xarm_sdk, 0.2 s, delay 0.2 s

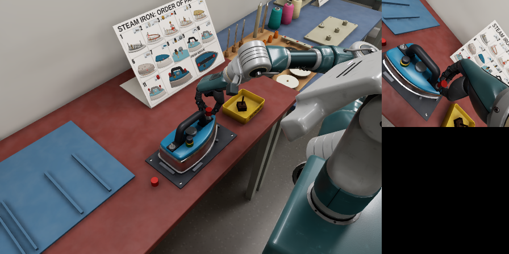R 419 -247 119, 0 0 -100, 99 15 0, 12, tips 15 31 124, 24 58 125, 6 57 126, -10 43 56, -22 42 51. Base. Camera 113 308 707, 38 -57 -72, -83 -56 0
arm.set_servo_cartesian([419.2, -247.0, 118.9, 179.9, 0.0, 98.9])
arm.set_gripper_position(103)
arm.move_thumb(15.0, 31.0, 123.9)
arm.move_index(24.1, 57.6, 125.2)
arm.move_middle(6.1, 57.4, 125.5)
arm.move_ring(-9.9, 43.1, 56.0)
arm.move_little(-21.9, 42.0, 50.9)
base.move(0.0, 0.0, 0.0)

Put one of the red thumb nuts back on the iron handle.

arm.set_servo_cartesian([419.7, -246.6, 114.2, 179.9, 0.0, 98.9])
arm.set_gripper_position(0)
arm.move_thumb(16.2, 43.6, 120.1)
arm.move_index(22.7, 51.5, 123.2)
arm.move_middle(5.8, 50.6, 122.6)
arm.move_ring(-10.1, 42.9, 55.9)
arm.move_little(-21.4, 41.6, 51.2)
